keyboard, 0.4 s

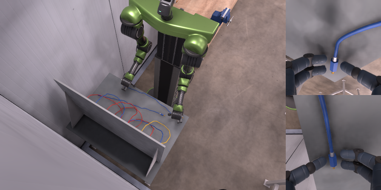R -214 1835 938, -26 96 3, -42 -9 -90, 24, tips 0 -21 130, 12 21 130, -12 20 130. L 274 1835 619, 25 96 -9, -1 10 99, 24, tips 0 21 130, 12 -20 130, -12 -20 130. Base. Camera 2692, -3 91 42, 100 3 0

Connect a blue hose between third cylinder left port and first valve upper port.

R> f2 L> a1 f2
